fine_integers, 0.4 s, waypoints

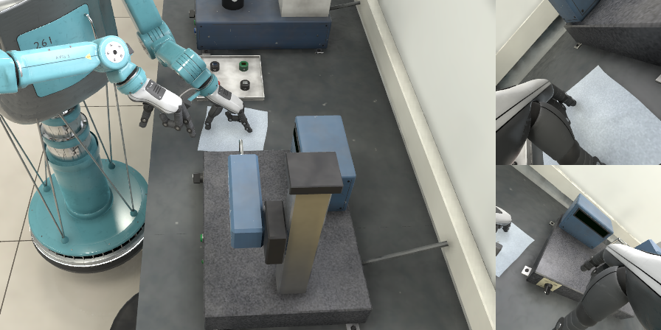R 503 13 201, 0 0 -100, 88 47 0, 72, tips 15 -12 123, 15 105 124, 6 44 74. L 476 247 12, 0 0 -100, -79 -62 0, 70, tips 16 11 122, 16 -105 124, 6 -44 74. Camera 1160 -496 1035, -41 50 -76, 75 66 3
50296,1340,20062,-16193,-26898,32,7189,1521,-1231,12299,1520,10547,12367,623,4369,7447,47586,24660,1193,28191,-13762,29,7027,1572,1061,12238,1560,-10548,12371,585,-4384,7448

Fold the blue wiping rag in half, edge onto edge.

50334,1363,20037,-16194,-26900,32,7169,1500,-1198,12309,1554,10571,12418,630,4347,7492,45454,22696,1001,28121,-13739,-89,6600,1571,795,12288,1539,-10761,12287,584,-4383,7437
